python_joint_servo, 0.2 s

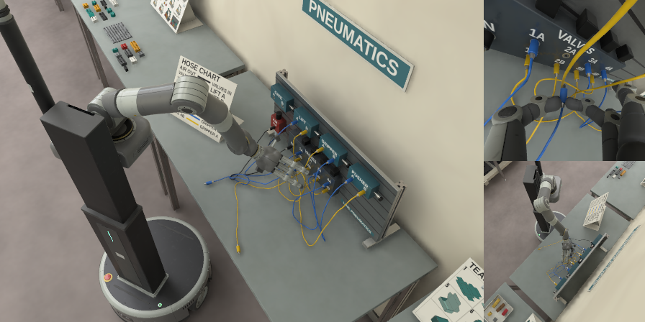R joints 89 59 27 113 26 -45 26, 349 -606 122, 31 -69 -65, -50 -71 50, 6, tips 0 -17 159, 30 94 176, 0 12 161, -30 95 176. Torso joints 953. Base. Camera -719 -960 1515, 57 31 -76, 46 -89 -2
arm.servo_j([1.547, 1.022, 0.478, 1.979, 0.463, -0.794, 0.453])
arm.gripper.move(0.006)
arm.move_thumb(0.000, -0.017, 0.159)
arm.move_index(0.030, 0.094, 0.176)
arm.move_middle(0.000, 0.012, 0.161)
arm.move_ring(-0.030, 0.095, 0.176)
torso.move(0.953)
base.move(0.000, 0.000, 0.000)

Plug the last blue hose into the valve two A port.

arm.servo_j([1.501, 1.026, 0.467, 1.914, 0.492, -0.739, 0.427])
arm.gripper.move(0.000)
arm.move_thumb(0.000, 0.005, 0.143)
arm.move_middle(0.000, -0.022, 0.133)
